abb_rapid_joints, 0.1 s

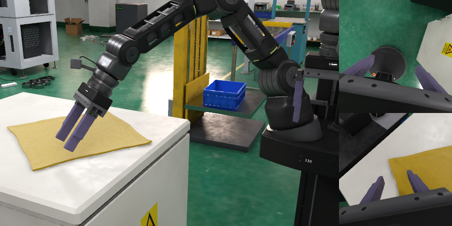R joints 36 20 2 86 -29 28 15, 578 -616 976, 49 -34 -80, -57 -82 0, 62. L joints -60 21 -20 97 -8 76 44, 388 -47 1061, 0 0 -100, 0 -100 0, 110. Torso joints 521. Camera 1269 -26 1347, -86 -39 -32, -42 91 2
T_ROB_R: MoveAbsJ [35.5,19.8,1.5,85.9,-29.0,27.7,14.9], vmax, fine, tool0;
T_ROB_R: g_MoveTo 61.9;
T_ROB_L: MoveAbsJ [-60.4,21.2,-20.1,96.9,-8.1,76.4,43.6], vmax, fine, tool0;
T_ROB_L: g_MoveTo 110.0;
Set_torso [521.3];

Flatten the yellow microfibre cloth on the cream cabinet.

T_ROB_R: MoveAbsJ [36.0,20.0,1.6,86.2,-28.7,26.9,14.6], vmax, fine, tool0;
T_ROB_L: MoveAbsJ [-60.4,21.3,-20.1,96.9,-8.1,76.5,43.6], vmax, fine, tool0;
